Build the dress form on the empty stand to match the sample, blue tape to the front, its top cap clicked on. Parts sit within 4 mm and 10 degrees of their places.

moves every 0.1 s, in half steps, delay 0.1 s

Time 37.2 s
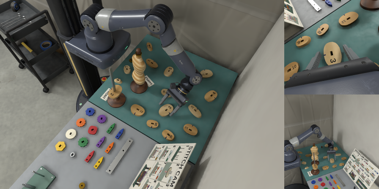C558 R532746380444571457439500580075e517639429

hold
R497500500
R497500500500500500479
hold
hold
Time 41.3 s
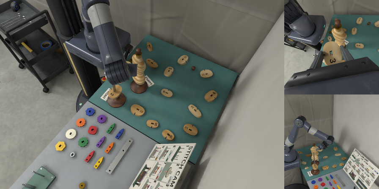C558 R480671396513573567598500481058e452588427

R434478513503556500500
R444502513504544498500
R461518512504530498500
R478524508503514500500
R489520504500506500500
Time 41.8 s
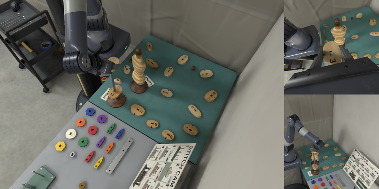C558 R467672398537570561585500447058e442584433

R496514502
R499508502
R499504502
hold
hold
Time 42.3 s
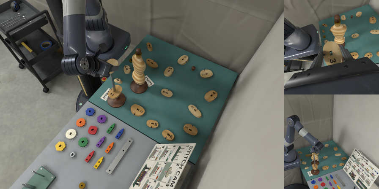C558 R466674399538571560585500447058e442584433

hold
hold
hold
R502500501
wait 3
R500504503
R498510506
R498516506
R497520503
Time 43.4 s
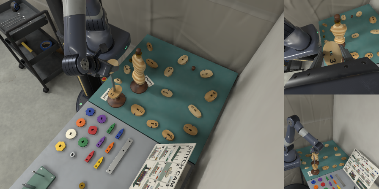C558 R466675399538571560585500447058e442584432

R500518500
R500514500
R500508500
hold
hold
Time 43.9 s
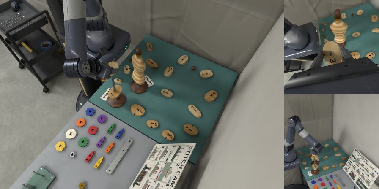C558 R466679399538571560585500447058e442585430

R502528501
R502560501
R502586501
R502602501
R502612501
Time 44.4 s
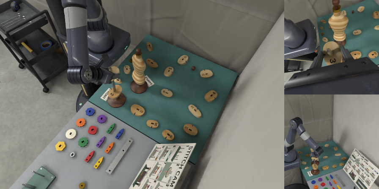C558 R466694399538570560585500447058e442592419

R501610498
R500600500
R499584502
R497560500
R497536500
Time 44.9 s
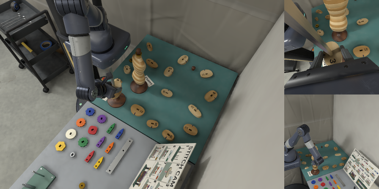C558 R466721399538570560585500447058e443605403

R500518500
R500508500499500502514
R500504500
R500500503500500500500
R500500503
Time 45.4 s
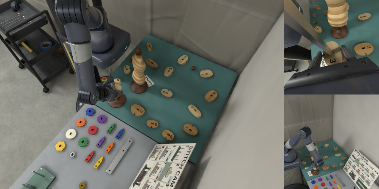C558 R466724399537571560585500447072e443607401

hold
hold
R500498500
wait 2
R495486488500496500500
R494470474500488500500
R505462463501470498500
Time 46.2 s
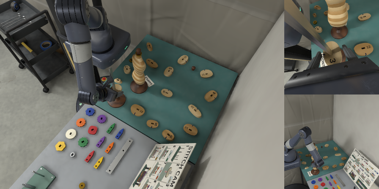C558 R466722397536571561586500449072e443606402

R522462458504452498500
R538470464503440500500
R546480476503436500528
R554488486503436500500
R557492491500436500500
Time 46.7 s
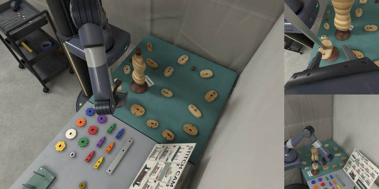C558 R474714388503569572600500495079e460612400

R561494496498436499500
R561496502498438499500
R564500505498436499500
R564500507498436499500
R567500507498436499500
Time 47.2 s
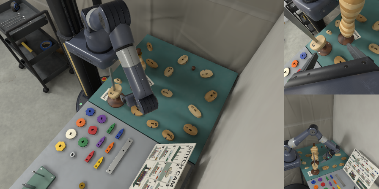C558 R491714388462570561585500553100e482616406

R567502507498438499500
R568504510498438499500
R568504510498436499500
R569504508498438499500
R569506508498438499500
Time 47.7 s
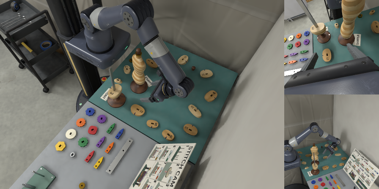C558 R510714390435571528539500592100e500621419

R569508508500438500500
R571508505501436498500
R571506505501436498500
R570508507500436500500
R570508507498438499500
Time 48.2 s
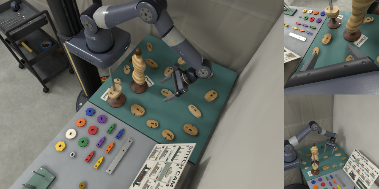C558 R530717391431571487481499598100e512624433

R571510505498436499500
R570512507498436499500
R572514511500436500500
R573512512500438500500
R573512510498438499500
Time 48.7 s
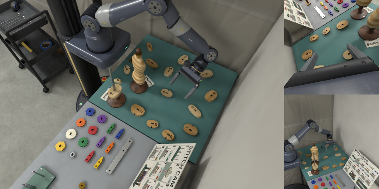C558 R550720394450571449428499570100e518625445

R573514510500436497500
R572514511501436498500
R571516513500436500500
R571518513501438498500
R569518514501436498500
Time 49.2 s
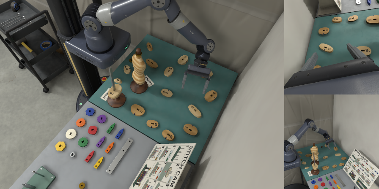C558 R571725397487571430401499517100e519624452

R568520516501436498500
R568522516500436497500
R568524516500436497500
R564522515501440498500
R555522512501446498500
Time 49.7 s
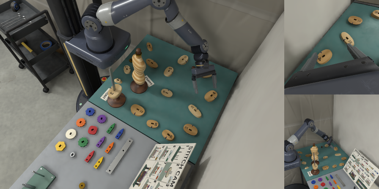C558 R590731402529571436409500458100e519625451

R540522508501456498500
R527522505501468498500
R516518500500482497500
R507514501500490500500
R502510501500496500500
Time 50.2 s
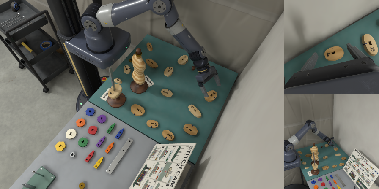C558 R600737404548571448427500432100e521629448

R500504500
R497502500
hold
hold
hold
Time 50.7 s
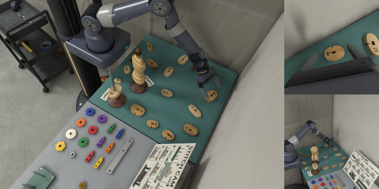C558 R600738404548571448427500431100e521630448

hold
hold
R495496496
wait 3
R503518497
R506538492
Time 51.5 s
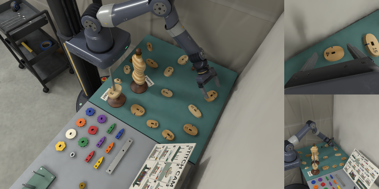C558 R600740403548571448427500432100e521631447

R504538493
R501524496
R498514499
R497510500
hold
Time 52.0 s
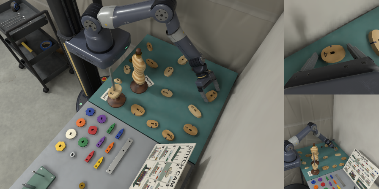C558 R601747402548571448427500431100e524637446

R498500499
R498498499
R498498499500500500481
hold
R497498500
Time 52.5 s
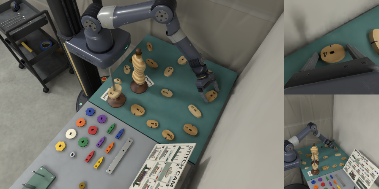C558 R601747402548571448427500431083e524638446

hold
R497496500
R497478500
R494458498500504500497
R485436496500512500500
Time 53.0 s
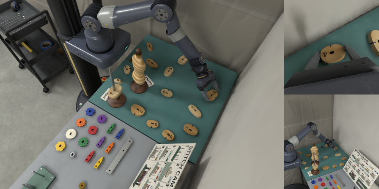C558 R601743402548571448426500432083e522634447

R475422495500520500500
R474432496500524500500
R479454498500522500500
R487476497500512500500
hold
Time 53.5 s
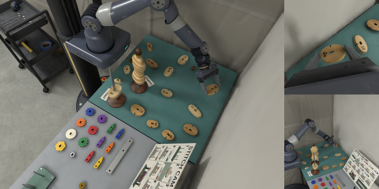C558 R596728401538571441416500446083e518624450

R496498499
hold
R494496500500502500500
R484480497500510500500
R469462497498520499500
R437448494500536500500
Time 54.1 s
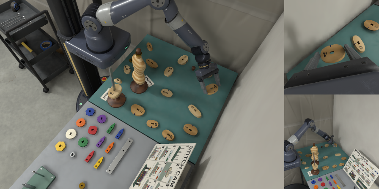C558 R593726401535571439413500450083e517621451

R408440491500552500500
R390438491500564500500
R384440491500568500500
R381442491502570501500
R380442493502570501500
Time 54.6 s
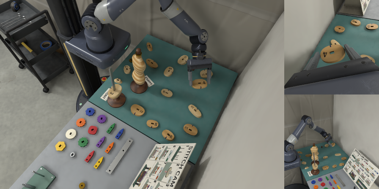C558 R568710399500571429400501500083e508608454

R379440494500568500500
R378440496499568502500
R378442496500570503500
R380444493500570503500
R382444494499570502500
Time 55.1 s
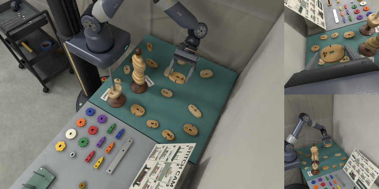C558 R533693397454571446424500565083e497599450

R385444497499568502500
R385444497500568503500
R385444497500570503500
R385448500499570504500
R385450502499570504500
